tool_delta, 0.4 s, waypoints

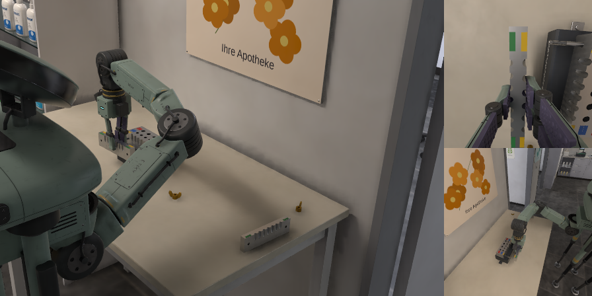R -285 730 1511, 0 100 -1, 70 0 72, 18. Base. Camera 837, 2 44 90, 100 -4 0

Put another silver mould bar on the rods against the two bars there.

R504519522500501507482 B500500500
